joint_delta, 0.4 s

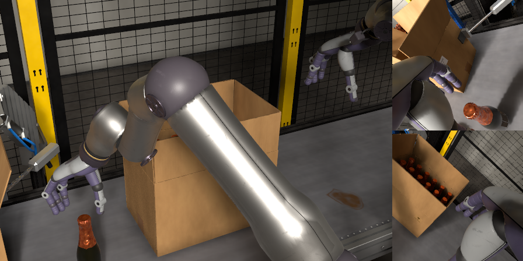R joints -38 24 96 -35 39 31, 518 0 475, 0 0 -100, 91 42 0, 106, tips 16 -12 136, 28 115 137, 5 116 138, -18 116 134. L joints 32 24 110 -87 31 98, 457 600 255, -9 -4 -100, -48 -87 7, 76, tips 17 -5 137, 27 -98 139, 5 -97 138, -16 -98 134. Camera -492 516 952, 86 -16 -48, -19 -98 0

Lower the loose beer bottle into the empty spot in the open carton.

L529536517387481606467t500484500i498518500m500520500r502520500
